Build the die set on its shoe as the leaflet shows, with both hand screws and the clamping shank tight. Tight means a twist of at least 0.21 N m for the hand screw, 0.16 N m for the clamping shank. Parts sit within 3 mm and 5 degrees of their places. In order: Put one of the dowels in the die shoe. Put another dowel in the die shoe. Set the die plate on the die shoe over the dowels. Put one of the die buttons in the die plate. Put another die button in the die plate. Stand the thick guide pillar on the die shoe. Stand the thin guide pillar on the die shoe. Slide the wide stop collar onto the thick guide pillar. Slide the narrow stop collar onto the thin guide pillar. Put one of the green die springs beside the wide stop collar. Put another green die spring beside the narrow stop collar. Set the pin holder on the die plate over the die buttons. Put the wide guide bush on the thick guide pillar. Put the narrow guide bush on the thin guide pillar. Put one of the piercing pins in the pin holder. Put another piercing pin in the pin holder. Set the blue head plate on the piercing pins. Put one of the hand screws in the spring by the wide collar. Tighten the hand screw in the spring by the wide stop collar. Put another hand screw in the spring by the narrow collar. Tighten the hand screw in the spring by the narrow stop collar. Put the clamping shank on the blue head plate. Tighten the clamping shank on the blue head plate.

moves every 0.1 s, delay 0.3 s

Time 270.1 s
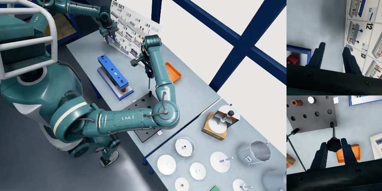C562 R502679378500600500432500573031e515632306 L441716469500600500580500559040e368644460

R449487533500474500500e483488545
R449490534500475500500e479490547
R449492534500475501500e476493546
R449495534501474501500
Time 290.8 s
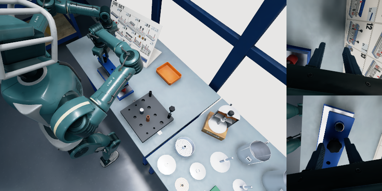C562 R438706420500600500533500594043e484640362 L441716469500600500580500559040e368644460

R500500500500442499500
R500500500501442499500
R500500500500442500500
R500500500500442500500
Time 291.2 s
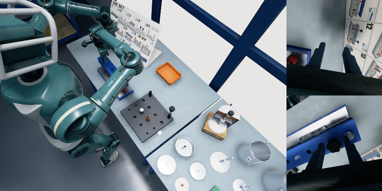C562 R438706420500600500450500587043e485642362 L441716469500600500580500559040e368644460

R500500500500443500500
R500500500500446499500
R500500500500451499460
R499500500500466500460
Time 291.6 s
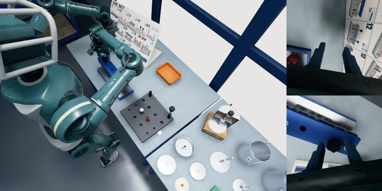C562 R438706420500600500402500519043e485644362 L441716469500600500580500559040e368644460

R500500500500485500461
hold
hold
R500500500500511500500
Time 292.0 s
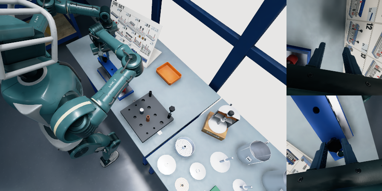C562 R438706420500600500408500460031e485645362 L441716469500600500580500559040e368644460

R500500500500529500500
R500500500500544501500
R500500500500552501500
R499500500500556501500
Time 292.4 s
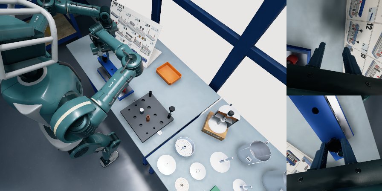C562 R438706420500600500404500470030e485645362 L441716469500600500580500559040e368644460

R499500500500558501500
R499500500500558501500
R499500500500558501500e499493500
R499500500500558501500
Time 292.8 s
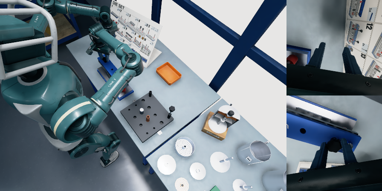C562 R438706420500600500411501546030e485644362 L441716469500600500580500559040e368644460

R499500500500558501500
R499500500500558501500
R499500500501558501500
R499500500501559501500
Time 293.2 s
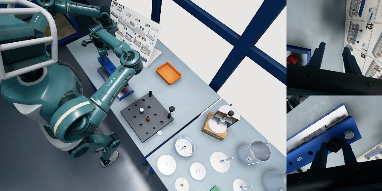C562 R438706420501600500477501597030e484641363 L441716469500600500580500559040e368644460

R499500500501558501500
R499500500501558501500
R499500500500558501500
R499501501500558501500
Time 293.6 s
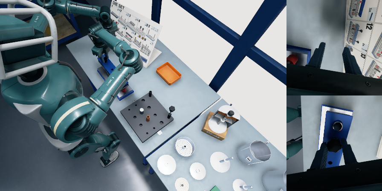C562 R438706420501600500567500574030e484639362 L441716469500600500580500559040e368644460

R499501501500558501500
R499501500500558501500e497490500
R499501500500558501500
R499501500500558501500
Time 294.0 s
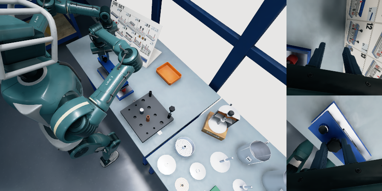C562 R438706420501600500600499508030e483637362 L441716469500600500580500559040e368644460

R499501500500558501500
R499501500500558501500
R499501500501558501500
R499501500501558501500
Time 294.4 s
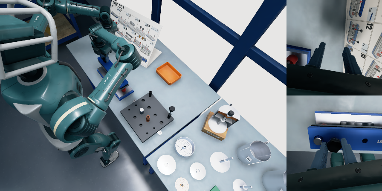C562 R438706420501600500572499430030e482633363 L441716469500600500580500559040e368644460

R499501500501558501500
R499501500501555501500
R499501500501549501500
R499501500501534500500
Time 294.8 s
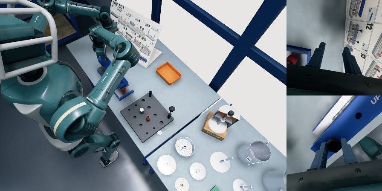C562 R438706420501600499494499400030e480629362 L441716469500600500580500559040e368644460

R499501500500515500500
hold
hold
R500500500500500500500
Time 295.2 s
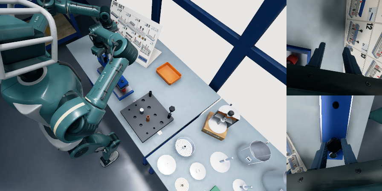C562 R438706420500600500438500421030e478626362 L441716469500600500580500559040e368644460

hold
hold
hold
R500500500500500500513
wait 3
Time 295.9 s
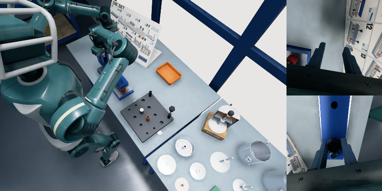C562 R438706420500600500437500422031e478625362 L441716469500600500580500559040e368644460

R500500500500497500500
R500500500500483500500
R500499500501466500500
R500499500501453500500
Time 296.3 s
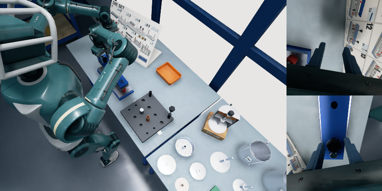C562 R438706420500600500438500422043e478625362 L441716469500600500580500559040e368644460

R500500500500446500500
R500500500500442499500
R500500500500442499500
R500500500500442500500
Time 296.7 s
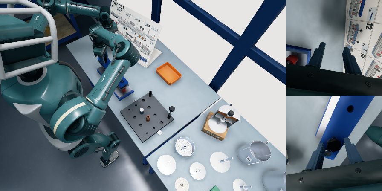C562 R438706420500600500487500401043e480628362 L441716469500600500580500559040e368644460

R501500500500442500500
R500500501501442500500
R500500500501442500500
R500500500500442500500
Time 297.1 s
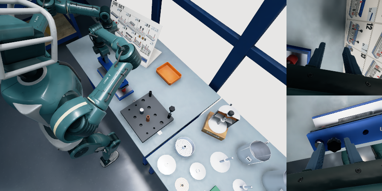C562 R438706420500600500566500425043e482632362 L441716469500600500580500559040e368644460

R500500500500442499500
R500500500501442499500
R500500500500442500500
R500500500500442500500
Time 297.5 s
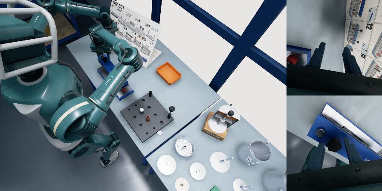C562 R438706420500600500600500502043e483636362 L441716469500600500580500559040e368644460

R500500500500442500500
R500500500500442499500
R500500500501442500500
R499500500500442500500
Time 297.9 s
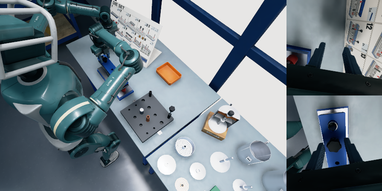C562 R438706420500600500564500577043e484639362 L441716469500600500580500559040e368644460

R500500500500442499500
R500500500500442499500
R500500500500442500500
R500500500500442500500
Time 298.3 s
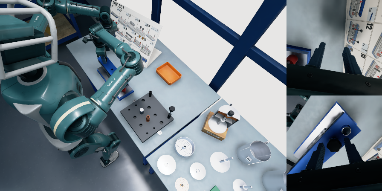C562 R438706420500600500484500599043e485642362 L441716469500600500580500559040e368644460

R500500500500442500500e500501500
R500500500500441500500
R500500500501442500500
R500501500501448499500
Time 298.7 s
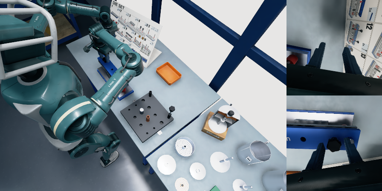C562 R438706420500600500415500552043e485644362 L441716469500600500580500559040e368644460

R500500500500455499460
R500500500500472500460
R500500500500489500460
R500500500
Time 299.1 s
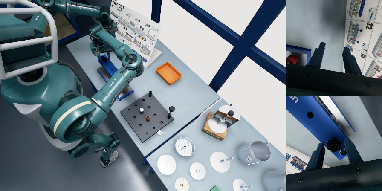C562 R438706420500600500403500474043e485645362 L441716469500600500580500559040e368644460

R500500500500502500500
R500500500500517500500
R500500500500534500500
R500500500500547500500
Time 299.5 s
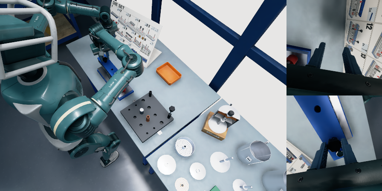C562 R438706420500600500409500458031e485645362 L441716469500600500580500559040e368644460

R500500500499554500500
R500500500499557501500
R500500500500558501500
R500500500500558501500
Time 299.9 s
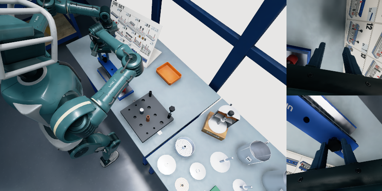C562 R438706420500600500402500521031e485644362 L441716469500600500580500559040e368644460

R500500500500558501500e499493500
R499500500500559501500
R499500500500559501500
R499500500500558501500
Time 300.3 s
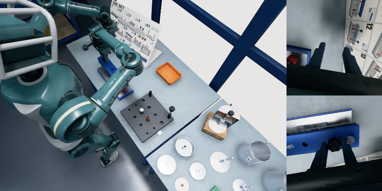C562 R438706420501600500443501582031e485643362 L441716469500600500580500559040e368644460

R499500500500558501500
R499501500501558501500
R499501501501558501500
R499501501501558501500
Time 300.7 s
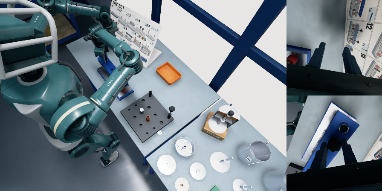C562 R438706420501600500525500597031e484641363 L441716469500600500580500559040e368644460

R499501501501558501500
R500501501500558501500
R500501501500558501500
R500501501500558501500e498491499
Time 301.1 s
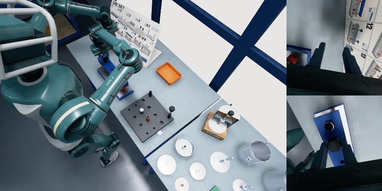C562 R438706420501600500594500535031e484638362 L441716469500600500580500559040e368644460

R500501501500558501500
R500501501501559501500
R500501501501558501500
R500501501501558501500
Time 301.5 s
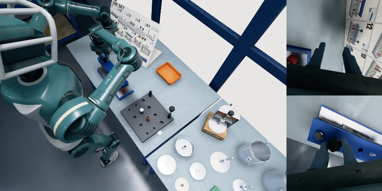C562 R438706420501600499592499461031e483636363 L441716469500600500580500559040e368644460

R500501501501558501500
R500501500501558501500
R500501500501558501500
R500501500501553501500
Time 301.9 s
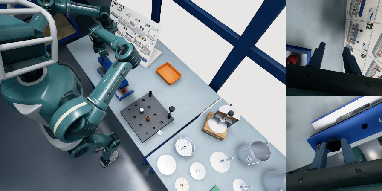C562 R438706420501600499520499402031e481631363 L441716469500600500580500559040e368644460

R500501500501545500500
R500501500500528500500
hold
hold
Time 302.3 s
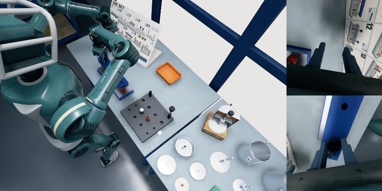C562 R438706420500600500452500412031e479628362 L441716469500600500580500559040e368644460

R500501500500500500512
hold
hold
hold
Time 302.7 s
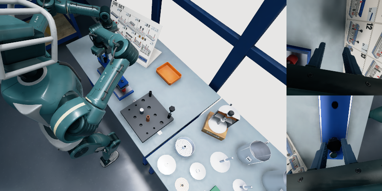C562 R438706420500600500439500421030e479627362 L441716469500600500580500559040e368644460

R500500500500498500500
R500499500500483500500
R500499500501465500500
R500499500501452500500
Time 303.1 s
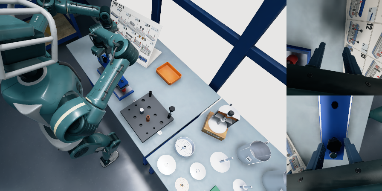C562 R438706420500600500439500421042e479627362 L441716469500600500580500559040e368644460

R500499500500445500500
R500500500500441499500
R500500501501440499500
R500500500500441500500
